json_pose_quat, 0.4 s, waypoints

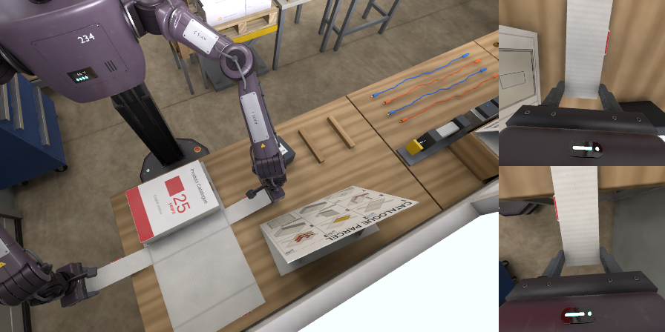R 604 -329 36, -1 0 -100, 100 0 -1, 66. L 601 353 40, 0 0 -100, -100 -1 0, 66. Base. Camera 803 160 908, -36 19 -91, 45 89 1
{"right": {"position": [0.604, -0.329, 0.036], "rotation": [0.000, -0.706, -0.709, 0.003], "gripper": 0.066}, "left": {"position": [0.601, 0.353, 0.040], "rotation": [0.000, -0.709, 0.705, 0.002], "gripper": 0.066}, "base": [0.000, 0.000, 0.000]}

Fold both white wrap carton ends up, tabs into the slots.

{"right": {"position": [0.604, -0.320, 0.074], "rotation": [0.000, -0.706, -0.708, 0.000], "gripper": 0.062}, "left": {"position": [0.601, 0.344, 0.078], "rotation": [0.002, -0.707, 0.707, 0.005], "gripper": 0.062}}
